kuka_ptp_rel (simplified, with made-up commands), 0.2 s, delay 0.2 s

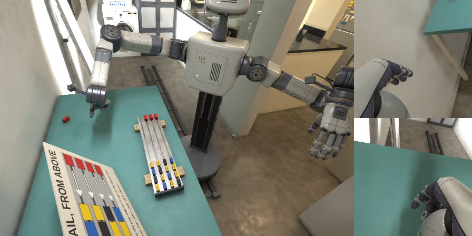R joints 109 46 -130 84 -88 107 15, 515 -451 77, 16 -36 -92, -91 -41 0, 31, tips 15 15 124, 15 78 126, 6 43 74, -10 40 66, -22 39 59. L joints -10 75 48 119 81 -95 18, 407 463 241, 0 0 -100, -100 0 0, 96, tips 15 12 123, 21 -106 124, 4 -106 125, -13 -107 122, -28 -104 102. Torso joints 654. Base. Camera 978 188 663, -70 -28 -66, -43 90 7

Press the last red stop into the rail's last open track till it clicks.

R: PTP_REL {A1 -3.36, A2 -2.87, A3 -0.01, A4 -11.95, A5 -0.44, A6 -0.71, A7 -5.60}
L: PTP_REL {A1 0.00, A2 -0.07, A3 0.07, A4 0.01, A5 -0.01, A6 -0.06, A7 -0.05}
